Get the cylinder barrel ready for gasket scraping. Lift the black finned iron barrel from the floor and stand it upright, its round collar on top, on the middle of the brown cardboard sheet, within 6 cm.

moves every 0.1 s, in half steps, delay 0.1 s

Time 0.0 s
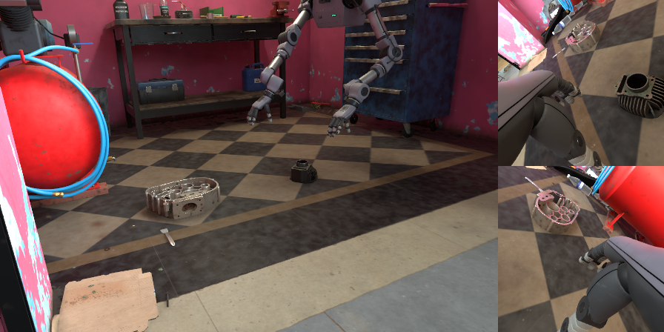C519 R510606738500600500410500456096t515488623i526605624m505606625r484606622l460602603e554501807 L605613692500600500590500545096t515512623i526395624m505394625r484394622l460398603e682526747

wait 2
R496504504498500500500
R489512511496502502500
R482520521492504503500
R475526532490506505500
R469532542487506507500e513544541
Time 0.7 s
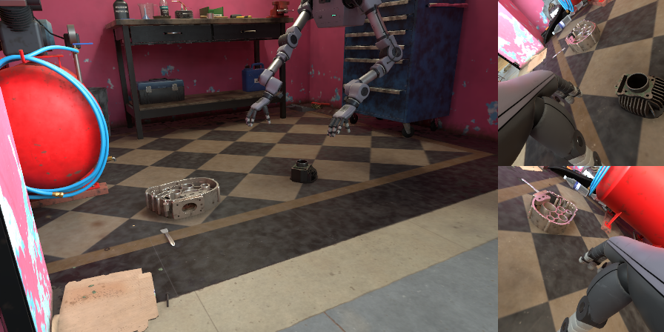C519 R507609741498600496410497457096t515488623i526605624m505606625r484606622l460602603e555504809 L606613692500600500590500545096t515512623i526395624m505394625r484394622l460398603e682526747

R463538555485506511500e520556554
R462538569483506513500e527562562
R463538585483506517500
R466536602482504521500
R471530614482500523500
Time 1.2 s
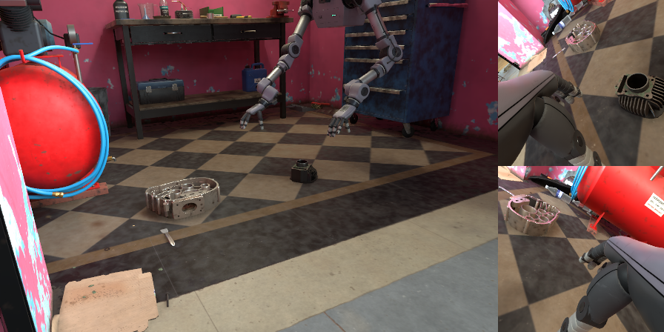C519 R497618758486598483409481463096t515488623i526605624m505606625r484606622l460602603e560518823 L605613692500600500590500545096t515512623i526395624m505394625r484394622l460398603e682526747

R480518625484496527500
R491504634484494529500
R509494639488490529500
R533494643496494524500
R552504649507504513500
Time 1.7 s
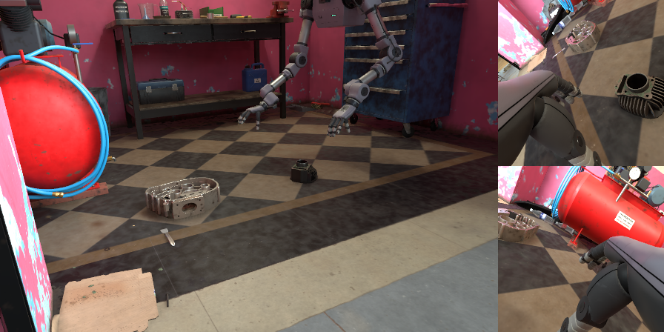C519 R494621791465589470419456463096t515488623i526605624m505606625r484606622l460602603e575533851 L605613692500600500590500545096t515512623i526395624m505394625r484394622l460398603e682526747

R568508654516512505500
R576500651520516502500
R587494641520516500500
R602496625522516496500
R621502614525514492500
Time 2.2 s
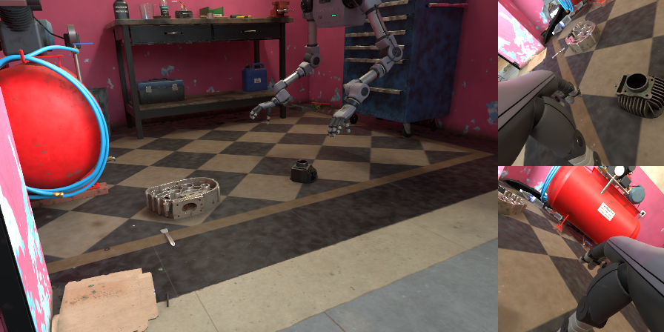C519 R514621830461591487416459465096t515488623i526605624m505606625r484606622l460602603e602534877 L606613692500600500590500545096t515512623i526395624m505394625r484394622l460398603e682526747

R630502603527512490500
R633498597527512488500
R629490591525512488500
R618482584523510488500
R608476575523510488500
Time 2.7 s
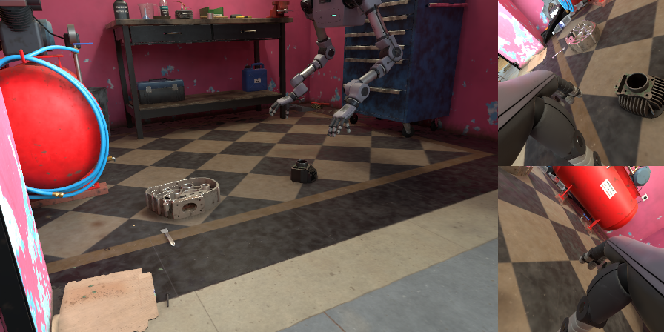C519 R548620856470595511409475466096t515488623i526605624m505606625r484606622l460602603e628523893 L606613692500600500590500545096t515512623i526395624m505394625r484394622l460398603e682526747

R597474566521508488500
R586472557519508489500
R572472550515506491500
R559474541513504491500
R547478534511504493500
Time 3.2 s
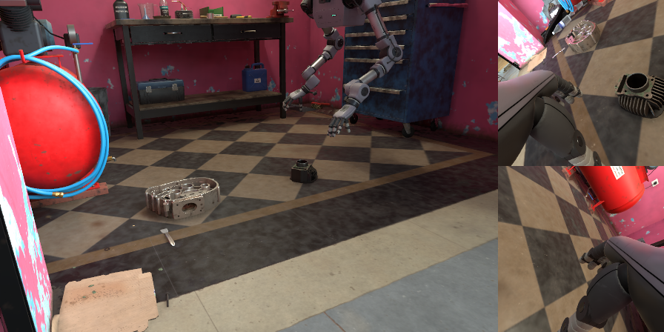C519 R571613872480594527406489469096t515488623i526605624m505606625r484606622l460602603e645508901 L606613692500600500590500545096t515512623i526395624m505394625r484394622l460398603e682526747

R534482525508502495500
R523488514506502496500
R511494507
hold
R500500500
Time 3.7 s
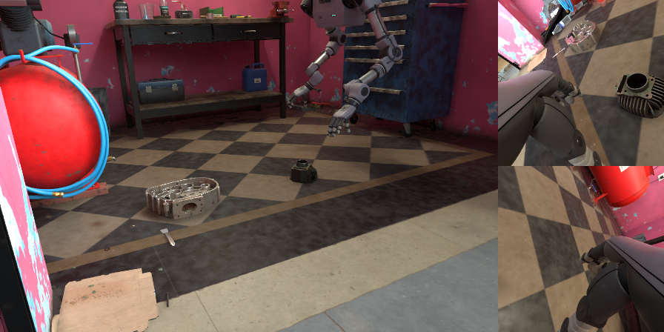C519 R578609877484593533405494470096t515488623i526605624m505606625r484606622l460602603e650502904 L606613692500600500590500545096t515512623i526395624m505394625r484394622l460398603e682526747

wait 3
Lr501507501l500501500
Lr503533498l504518506
Lr505561474l510548499
Lr504555453l512561474
Lr502530450l508543454
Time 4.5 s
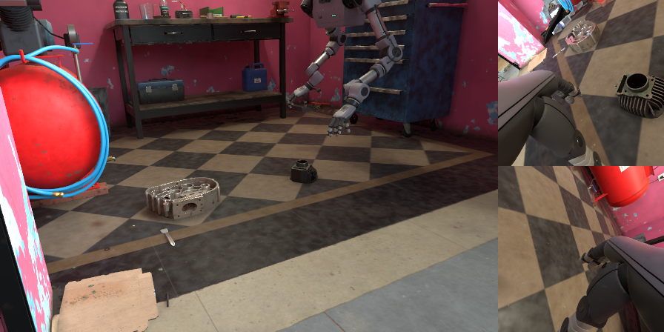C519 R578609877484593533405494470096t515488623i526605624m505606625r484606622l460602603e650502904 L605613692500600500590500545096t515512623i526395624m505394625r487430618l465419609e682526747

Lr500508472l503517459
Ll500501479
Lr500500495
R500502500 L500504500
R500514500e500514500 L500514500e500514500
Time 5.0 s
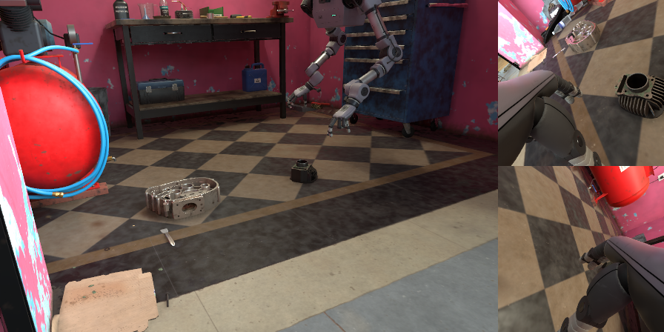C519 R578609877484593533405494470096t515488623i526605624m505606625r484606622l460602603e650502904 L605613692500600500590500545096t515512623i526395624m505394625r489460568l473463560e682526747

R500532500e500532500 L500530500e502532500
R500546500e500546500 L500546500e500546500
R500554500e498550496 L500554500e496548502
R500554500e498550494 L500556500e494548502
R500548500e498546498 L498548500e496546500
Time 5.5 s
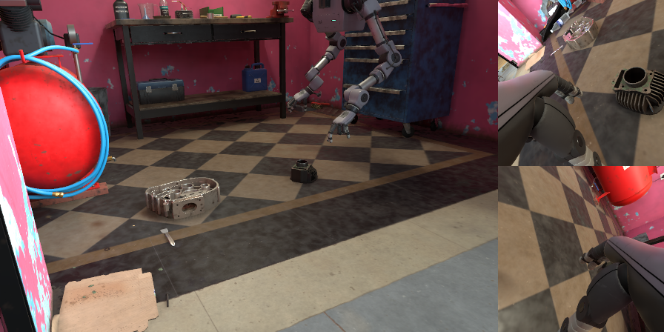C519 R578618877484593533405494470096t515488623i526605624m505606625r484606622l460602603e650510903 L606622692500600500590500545096t515512623i526395624m505394625r489460566l473463560e682534747

R500542500e500542500 L498542500e500544500
R500540500e500542502 L500540500e502542500
R500534500e502538504 L502534500e506540498
R500522500e504528506 L502522500e510530499
L500506500
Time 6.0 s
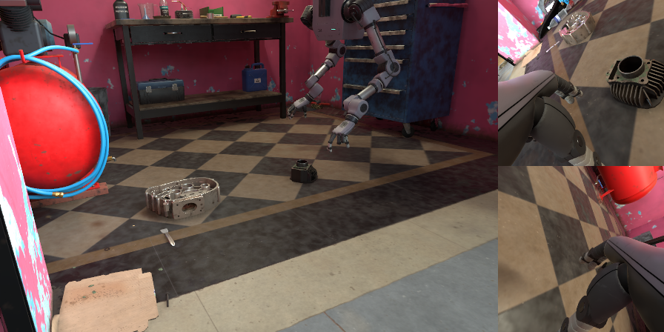C519 R578629877484593533405494470096t515488623i526605624m505606625r484606622l460602603e650522903 L606634692500600500589500545096t515512623i526395624m505394625r489460566l473463560e682545747

hold
hold
hold
hold
L496502504500498500500t500497501i500503501m500503500
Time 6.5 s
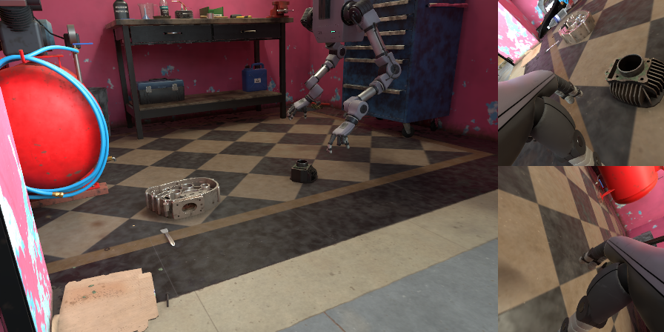C519 R578630877484593533405494470096t515488623i526605624m505606625r484606622l460602603e650523904 L605634692500600500590500545096t515512623i526395624m505394625r489460566l473463560e682547747

L489504507500496500500t500495501i500505501m500505500
L479506510500492500500m500505500
L467508515500488500500t500496501i500504500m500505500
L454510518500486500500t500496501i500501500m500502500l500500499
L446512522500482500500t500489502i500504501m500504500r500500498l500500498
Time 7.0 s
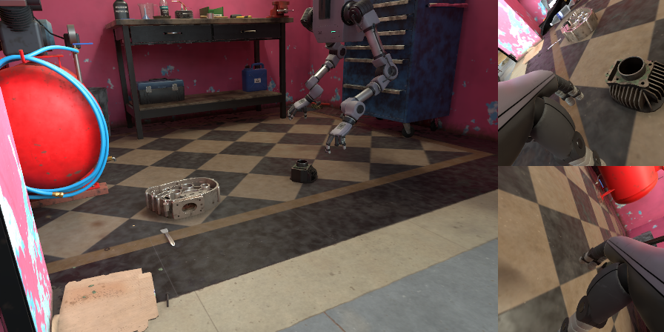C519 R578630877484593533405494470096t515488623i526605624m505606625r484606622l460602603e650523904 L602636694500600500587500549092t515507624i525400626m505399625r489460566l473463560e678550750

L440514525500480500500t500499500i500501500m500501500r500500501l500500499
L433516531500478500500t500496500i500503500m500503500r500500499l500499499
L429518532500476500500t500505499i500499499m500499500r500500501l500500501
L427518534500476500500t500503499l500500501
L427520532498476500500
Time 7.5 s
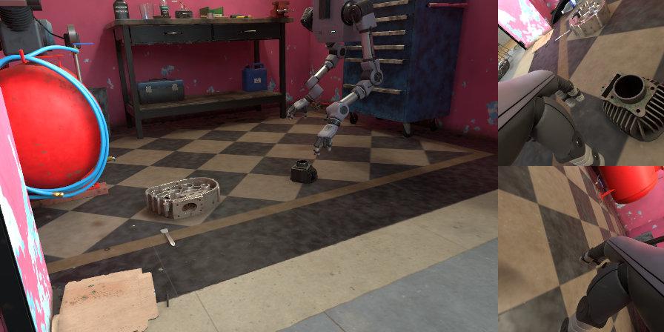C519 R578630877484593533405494470096t515488623i526605624m505606625r484606622l460602603e650523904 L586639701500600500576500565083t515501625i525404626m505403625r489460565l473462559e662555761

L431518529498476500500i500499500
L436516527500478500500
L444514526500482500500
L452512520500484500500
L463508515500486502500
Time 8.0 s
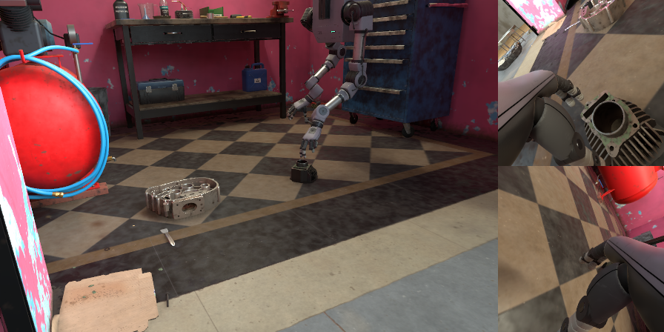C519 R578630877484593533405494470096t515488623i526605624m505606625r484606622l460602603e650523904 L568644709500600500562500579089t515505624i525401625m505401625r489460566l473463560e643557767

L475506510500490502500
L487504507500494500500
L494502504
hold
hold
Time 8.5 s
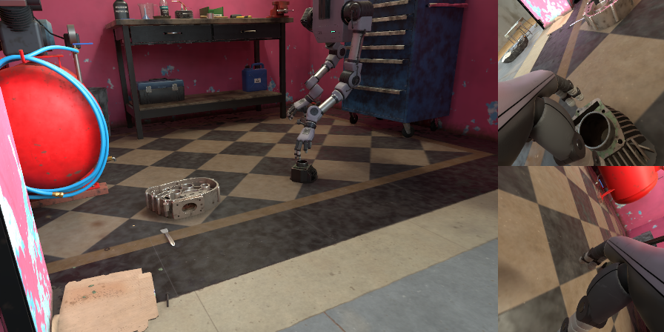C519 R578630877484593533405494470096t515488623i526605624m505606625r484606622l460602603e650523904 L562645712500600500555500583089t515505624i525401625m505401625r489460566l473463560e636556767

hold
L502502500
L502506498
L502508498
L500510500
L500510500
L500510500
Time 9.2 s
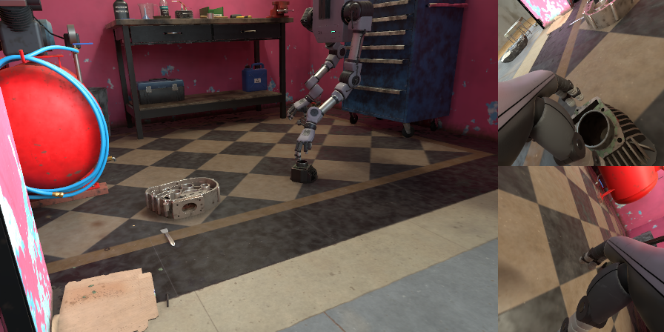C519 R578630877484593533405494470096t515488623i526605624m505606625r484606622l460602603e650523904 L562647712500600500555500583089t515505624i525401625m505401625r489460566l473463560e636556766

L500512500
L500512500
L500512500
L500510500
L502512498
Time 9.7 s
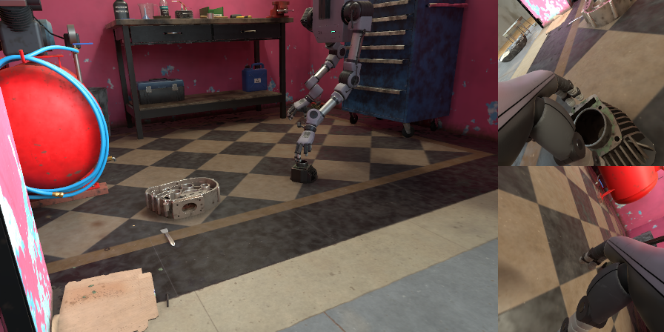C519 R578630877484593533405494470096t515488623i526605624m505606625r484606622l460602603e650523904 L562650712500600500555500583089t515505624i525401625m505401625r489460566l473463560e634556765

L500512498
L500512498
L500510500
L502512500
L502512500
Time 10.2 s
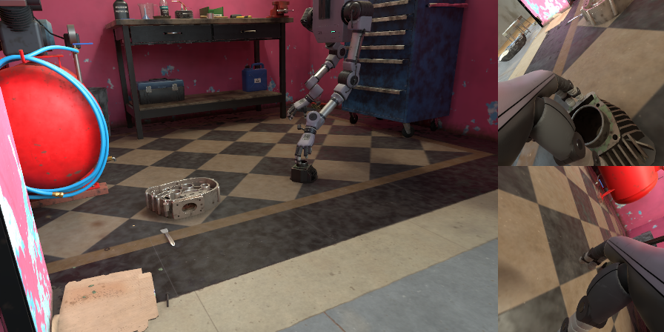C519 R578630877484593533405494470096t515488623i526605624m505606625r484606622l460602603e650523904 L562653711500600500555500583089t515505624i525401625m505401625r489460566l473463560e633556763

L500512500
L498512500
L498512498
L500512498
L502510500
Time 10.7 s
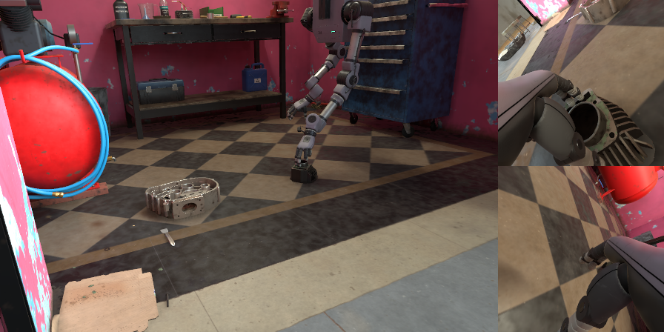C519 R578630877484593533405494470096t515488623i526605624m505606625r484606622l460602603e650523904 L562656711500600500555500583089t515505624i525401625m505401625r489460566l473463560e630556760

L502510502
hold
hold
hold
L500502500t500497500i500503500m500502500
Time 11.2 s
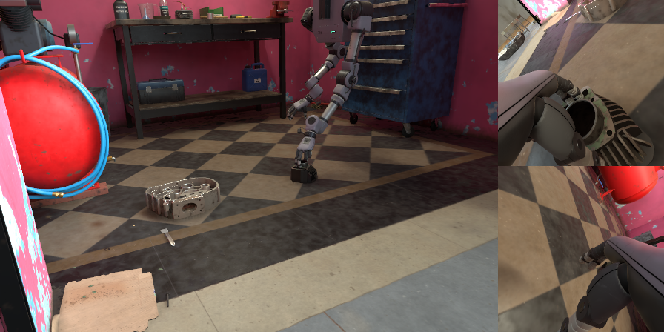C519 R578630877484593533405494470096t515488623i526605624m505606625r484606622l460602603e650523904 L563658711500600500555500583089t515505624i525401625m505401625r489460566l473463560e629556759

Lt500494500i499506500m500505500
Lm500505500
Lt500495500i499505500m500505500
Lt500495500i500501500m500505500
Lt500495500m500501500
Lt500495500i500499500
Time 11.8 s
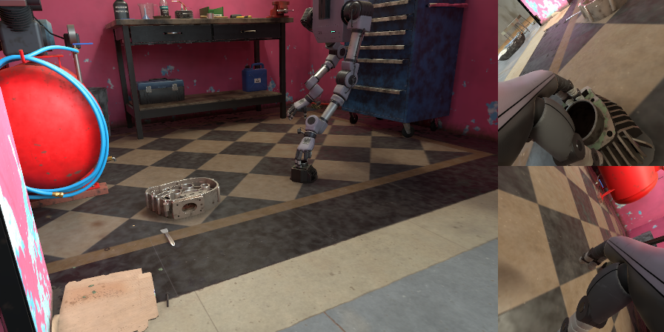C519 R578630877484593533405494470096t515488623i526605624m505606625r484606622l460602603e650523904 L562658711500600500555500583075t515497624i525408625m505406625r489460566l473463560e629556758

Lt500495500
Lt500495500
Lt500495500m500501500
Lt500496500
Lt500496500
hold
Lt500497500
Lt499500500i500502500
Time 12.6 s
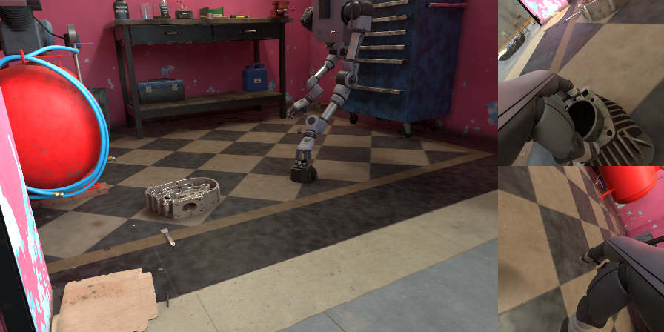C519 R578630877484593533405494470096t515488623i526605624m505606625r484606622l460602603e650523904 L563658711500600500555500583066t515487624i525407625m505405625r489460566l473463560e629556758

Lt501486499i499509501m500509500r500500498l500500498
Lt502472495i499517501m500516499r500500497
Lt503463490i498520500m500520498l500500497
Lr500500497
Lr500500497l500500498
L500502498l500500498
Lr500500497l500500498
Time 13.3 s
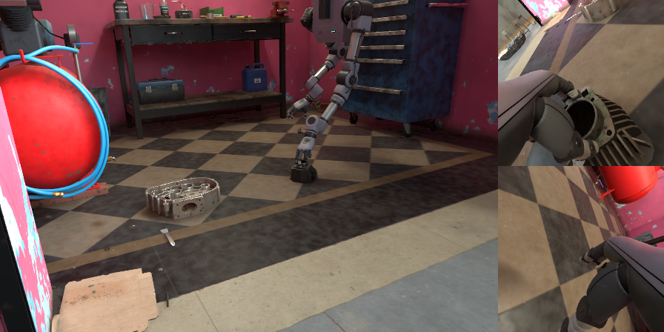C519 R578630877484593533405494470096t515488623i526605624m505606625r484606622l460602603e650523904 L563658712499600500555501584062t515485625i524412626m505405626r489460561l473463556e630556759

Ll500500498
hold
Lr500499498l500499498
hold
L500500498
L500498498r500499499l500499499
L500496498t503464488i498523497m500518497
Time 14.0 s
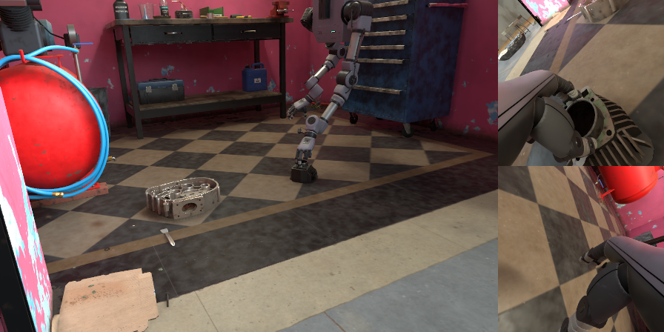C519 R578630877484593533405494470096t515488623i526605624m505606625r484606622l460602603e650523904 L563658712499600500555500583055t515481624i524412626m505411625r488459557l473462552e630556759

L500492498
L500490498r500499499l500499499
L498486496
L496482496
L494478494i498520498m500519497
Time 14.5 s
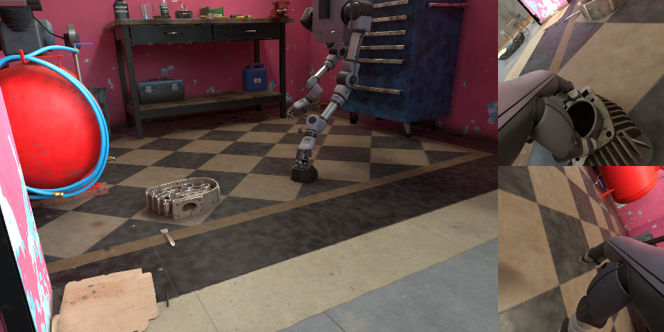C519 R578630877484593533405494470096t515488623i526605624m505606625r484606622l460602603e650523904 L564657712501600501555499583054t513481624i524413626m505411625r488457556l472460551e630556759

L491476493
L489476493
L490468495
L492470495
hold
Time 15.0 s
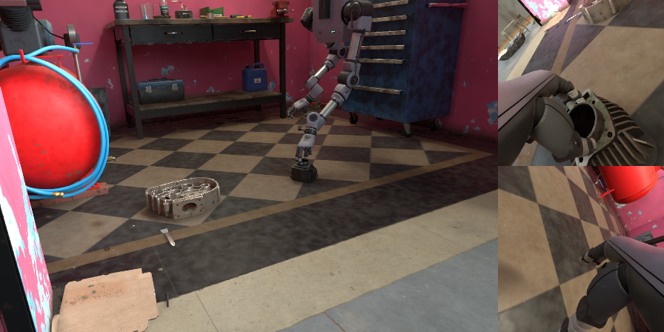C519 R578630877484593533405494470096t515488623i526605624m505606625r484606622l460602603e650523904 L563653712500600501555499583054t514481624i524414626m505411626r488457556l472460551e633556763

hold
L508516499t502482493i499515496m500515496
Lt501491498i499512497m500512497
Lt497524511i500497502m500496503r500503510l501502509
Lt497522511i500497503m500494505
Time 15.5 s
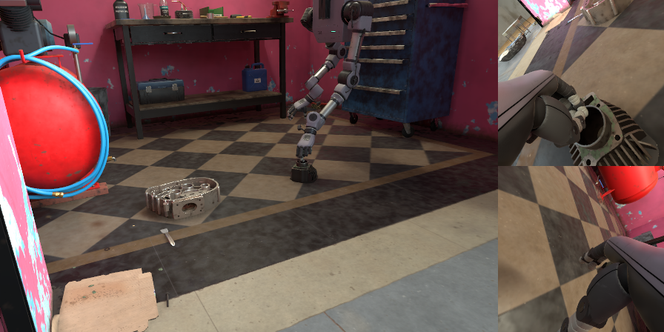C519 R578630876484593533405494470096t515488623i526605624m505606625r484606622l460602603e650523904 L563653711500600500555500583000t518444614i522437623m505439620r488458556l472460551e632556762

Lt498516509i500498502m500497504
Li500503501l500500502
L500500498t500497501i500505500m500505500
Lt500496500i500505500m500505500
Lt500496500i499506500m500505500
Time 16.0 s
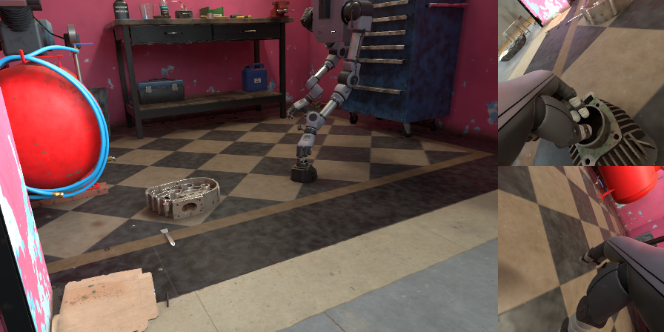C519 R578630877484593533405494470096t515488623i526605624m505606625r484606622l460602603e650523904 L563653711500600500555500583011t515462625i522437626m505435625r489460566l473462560e632556762

Lt500496500i499505500m500505500
Lt500497500i499506500m500505500
L500498498t500507500i500499500m500501500
L498494496500498500500t500512500i501494500m500496500
L498490496500496500500t500514500i501489500m500492500
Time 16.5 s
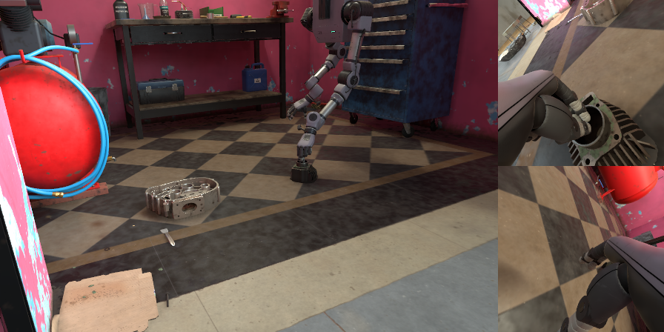C519 R578630877484593533405494470096t515488623i526605624m505606625r484606622l460602603e650523904 L563653711500600500555500583004t515461625i521443626m505441625r489460566l473462560e632556762

L496488496500494500500t500513500i501488500m500490500
L498490498t500512500i501489500m500489500
Lt500512500i501489500m500489500
Lt500512500i501489500m500489500
Lt500512500i501489500m500489500
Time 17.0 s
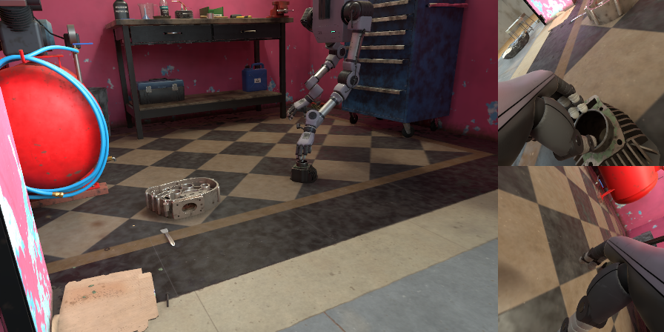C519 R578630877484593533405494470096t515488623i526605624m505606625r484606622l460602603e650523904 L562651710500600500553500585040t515481625i523425626m505425625r489460566l473462560e633556763

Lt500512500i501489500m500489500
Lt500511500i501489500m500489500
Lt500509500i501491500m500491500
hold
hold
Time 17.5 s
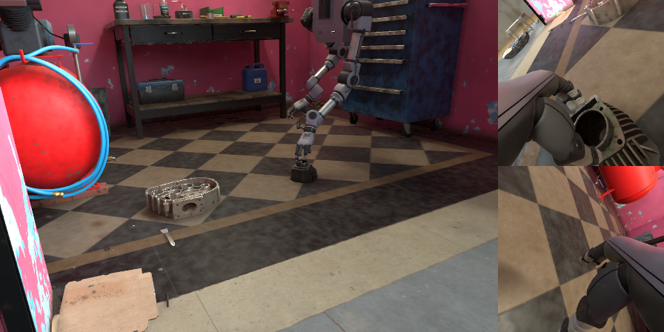C519 R578630877484593533405494470096t515488623i526605624m505606625r484606622l460602603e650523904 L562651710500600500553500585073t515497625i525409626m505409625r489460566l473462560e633556763

L500502498
L500506500
L500508500
L500510500
L500512500
L500514500
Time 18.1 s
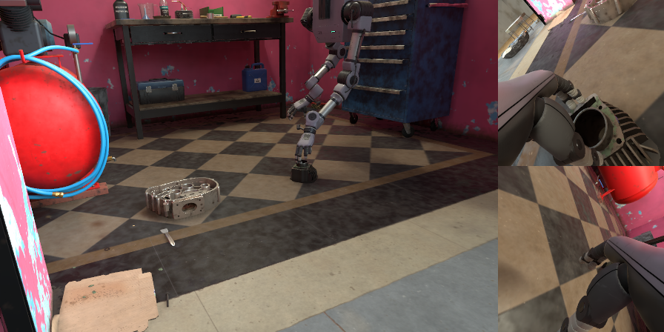C519 R578630877484593533405494470096t515488623i526605624m505606625r484606622l460602603e650523904 L562653710500600500553500585076t515499625i525408626m505408625r489460566l473462560e632556762

L498512500
L498512500
L500512500
L500512502
L500510502
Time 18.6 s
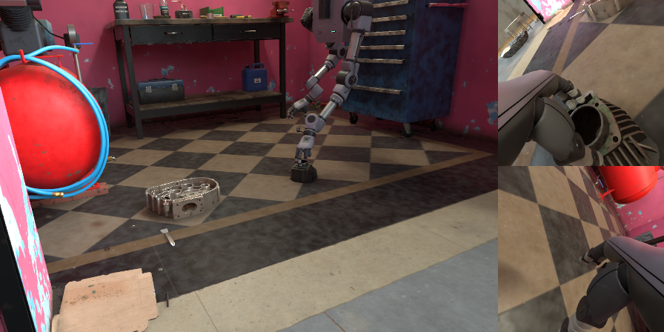C519 R578630877484593533405494470096t515488623i526605624m505606625r484606622l460602603e650523904 L562656710500600500553500585076t515499625i525408626m505408625r489460566l473462560e629556759

L500510500
hold
hold
hold
hold
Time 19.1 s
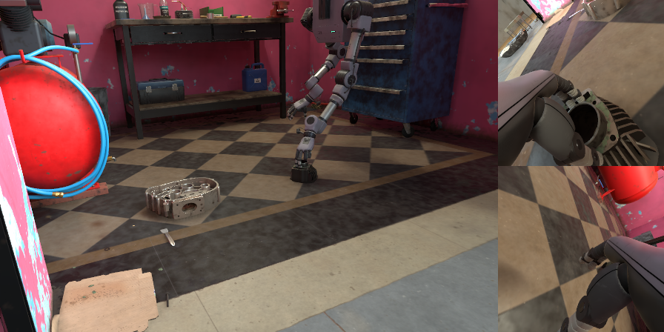C519 R578630877484593533405494470096t515488623i526605624m505606625r484606622l460602603e650523904 L562658710500600500553500585076t515499625i525408626m505408625r489460566l473462560e628555758

Lt500498500i500501500m500503500
Lt500496500i500504500m500505500
Lm500505500
Lt500496500i500503500m500505500
Lt500496500i500503500m500505500
Lt500496500i500504500m500505500
Lt500496500m500505500
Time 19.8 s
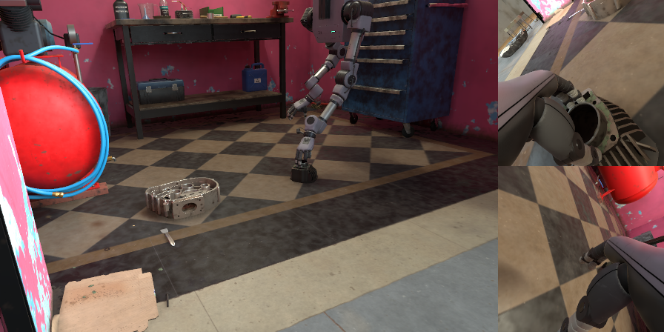C519 R578630877484593533405494470096t515488623i526605624m505606625r484606622l460602603e650523904 L562658710500600500553500585065t515494625i524412626m505415625r489460566l473462560e628555758

Lt500496500i500504500m500505500
Lt500501500i500504500m500499500
Li500504500m500499500
Li500504500
Lt500496500i500501500m500503500
Lt501481498i499508499m500510498r500499498l500500498
Lt502467494i499515497m500516496r500500497
Lt503463492i499519497m500518495l500500497
Lr500500497
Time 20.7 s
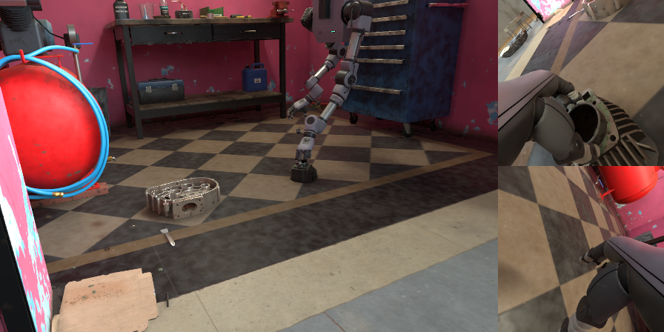C519 R578630877484593533405494470096t515488623i526605624m505606625r484606622l460602603e650523904 L562658710500600500553500585055t515489624i524419625m505419625r489460563l473462558e628555758

Lt503462491i498521497m500521495r500500497l500500498
Ll500500498
Lr500500497l500500498
hold
Lt503461490r500499497l500499498
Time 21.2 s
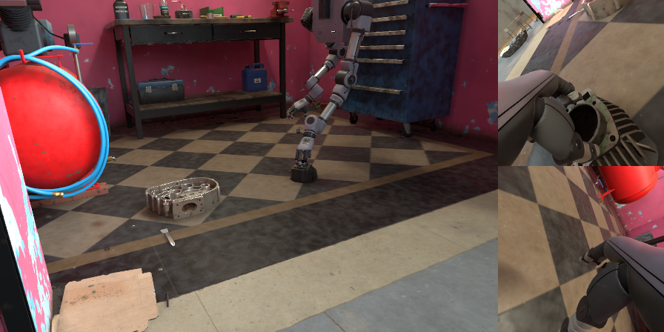C519 R578630877484593533405494470096t515488623i526605624m505606625r484606622l460602603e650523904 L562658710500600500553500585055t515489625i523420626m505420625r489460560l473462555e628555758

hold
L502498500
L502496500r500499499l500499498
L502494500
L500492500
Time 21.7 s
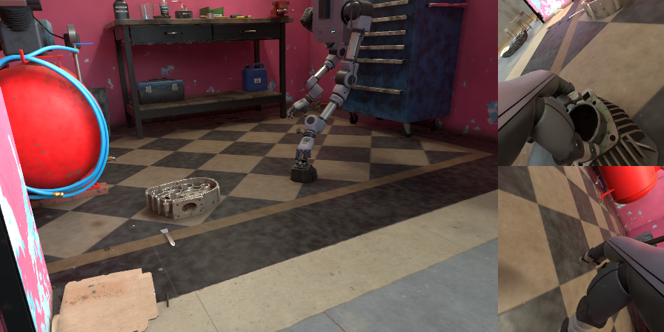C519 R578630877484593533405494470096t515488623i526605624m505606625r484606622l460602603e650523904 L562658710500600500553500585055t515489625i524419626m505419626r488459557l473461552e628555758

L500490498t503463491i498521496m500521494r500499499l500499499
L500488498
L496484498
L494482496t503462490
L491480493
